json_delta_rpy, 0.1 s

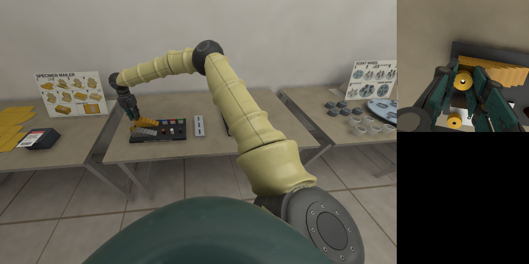R 883 18 102, 1 0 -100, -51 -86 0, 24. Base. Head -28 47. Camera 121 -38 654, 60 -32 -73, -47 -88 0

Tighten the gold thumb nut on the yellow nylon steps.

{"arm": {"rotation": {"roll": 0.0, "pitch": 0.0, "yaw": -11.1}, "grip": 0.00}}
